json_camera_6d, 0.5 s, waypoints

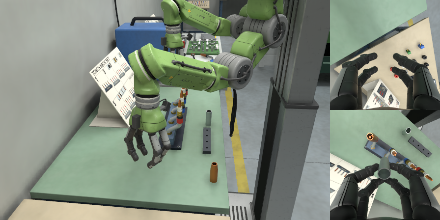R 36 -183 1223, 2 89 45, 46 39 -80, 20, tips 18 -19 146, 18 17 146, -18 4 146, -18 -7 146. L -47 125 755, -3 92 40, 79 26 -55, 34, tips 18 25 147, 18 -25 146, -18 -25 146, -18 25 146. Base. Camera 652, -3 -89 -45
{"right": {"position": [0.036, -0.183, 1.223], "rotation": [0.888, -0.226, 0.400, 0.459, 0.392, -0.797], "gripper": 0.020, "thumb": [0.018, -0.019, 0.146], "index": [0.018, 0.017, 0.146], "middle": [-0.018, 0.004, 0.146], "ring": [-0.018, -0.007, 0.146]}, "left": {"position": [-0.047, 0.125, 0.755], "rotation": [0.613, -0.299, 0.732, 0.790, 0.261, -0.555], "gripper": 0.034, "thumb": [0.018, 0.025, 0.147], "index": [0.018, -0.025, 0.146], "middle": [-0.018, -0.025, 0.146], "ring": [-0.018, 0.025, 0.146]}, "base": [0.000, 0.000, 0.000]}

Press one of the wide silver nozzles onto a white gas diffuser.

{"right": {"position": [0.060, -0.169, 1.208], "rotation": [0.888, -0.230, 0.398, 0.459, 0.387, -0.800], "gripper": 0.006, "thumb": [0.018, -0.010, 0.142], "index": [0.018, 0.003, 0.140], "middle": [-0.018, -0.011, 0.138], "ring": [-0.018, 0.008, 0.139]}, "left": {"position": [-0.047, 0.125, 0.754], "rotation": [0.615, -0.297, 0.730, 0.788, 0.262, -0.557], "gripper": 0.034, "thumb": [0.018, 0.025, 0.146], "index": [0.018, -0.025, 0.146], "middle": [-0.018, -0.024, 0.146], "ring": [-0.018, 0.024, 0.146]}, "base": [0.000, 0.000, 0.000]}
